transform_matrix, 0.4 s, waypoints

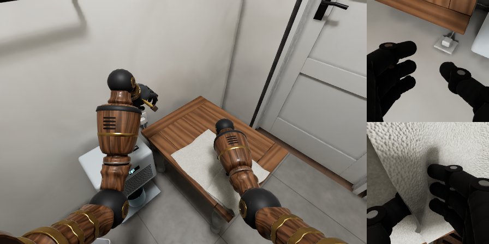R 581 -189 497, -25 -22 -94, -71 -62 33, 3, tips 0 -11 145, 23 9 146, 0 10 148, -23 7 146. L 709 189 771, 57 -7 -82, -62 62 -48, 26, tips 0 23 145, 23 -21 146, 0 -21 146, -23 -21 146. Head 3 46. Camera 131 4 1264, 70 3 -72, 5 -100 0
right matrix: 0.661 -0.708 -0.248 0.581 -0.750 -0.623 -0.223 -0.189 0.003 0.334 -0.943 0.497; gripper: 0.003; thumb: 0.000 -0.011 0.145; index: 0.023 0.009 0.146; middle: 0.000 0.010 0.148; ring: -0.023 0.007 0.146
left matrix: -0.541 -0.620 0.568 0.709 -0.782 0.619 -0.070 0.189 -0.308 -0.482 -0.820 0.771; gripper: 0.026; thumb: 0.000 0.023 0.145; index: 0.023 -0.021 0.146; middle: 0.000 -0.021 0.146; ring: -0.023 -0.021 0.146
head: 0.050 0.798

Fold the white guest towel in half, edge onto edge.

right matrix: 0.660 -0.738 -0.138 0.620 -0.751 -0.649 -0.122 -0.156 0.001 0.184 -0.983 0.497; gripper: 0.000; thumb: 0.000 -0.010 0.144; index: 0.023 0.008 0.146; middle: 0.000 0.008 0.146; ring: -0.023 0.009 0.146
left matrix: -0.542 -0.620 0.568 0.708 -0.782 0.619 -0.071 0.189 -0.308 -0.482 -0.820 0.771; gripper: 0.027; middle: 0.000 -0.022 0.147
